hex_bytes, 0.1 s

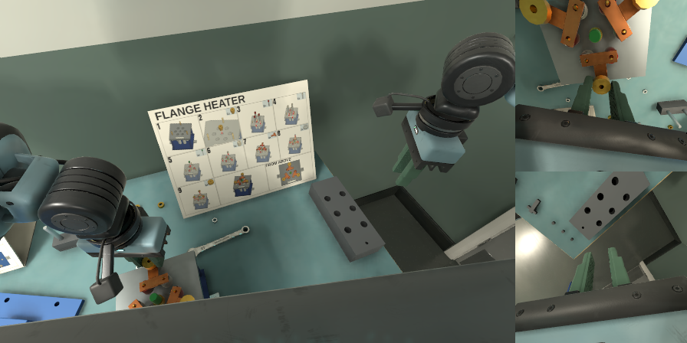R 278 362 294, 1 100 0, 17 0 99, 23. L -199 444 158, 0 100 0, -100 0 1, 25. Base. Head -7 50. Camera 613, 0 77 64, 100 0 0

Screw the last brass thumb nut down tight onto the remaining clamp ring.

800800800800800800CB18008097F48017FE909FFC800800800800800
